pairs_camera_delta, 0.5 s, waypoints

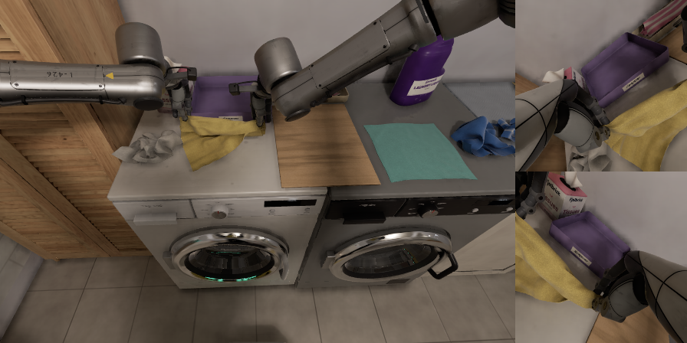R 5 -140 688, 1 67 74, -17 -73 66, 0, tips 18 45 133, 25 60 135, 6 58 134, -11 55 131. L -198 -152 676, 0 70 71, 1 71 -70, 0, tips 18 -45 132, 24 -61 134, 6 -61 134, -11 -58 132. Base. Head 0 49. Camera 548, 0 -66 -76

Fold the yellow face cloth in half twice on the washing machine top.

R: position x=+3 y=+8 z=+34 rotation rx=+2.8 ry=-5.3 rz=-4.9 thumb thumb_x=+1 thumb_y=+15 thumb_z=-6 index index_x=-2 index_y=-11 index_z=-4 middle middle_x=+0 middle_y=-3 middle_z=-2 ring ring_x=+0 ring_y=+0 ring_z=+0 | L: position x=+2 y=-1 z=+28 rotation rx=+2.4 ry=+2.3 rz=+2.0 thumb thumb_x=+1 thumb_y=-12 thumb_z=-5 index index_x=-1 index_y=+8 index_z=-3 middle middle_x=+0 middle_y=+2 middle_z=-1 ring ring_x=+0 ring_y=-1 ring_z=+0 | base forward=+0 left=+0 turn_left=+0.0
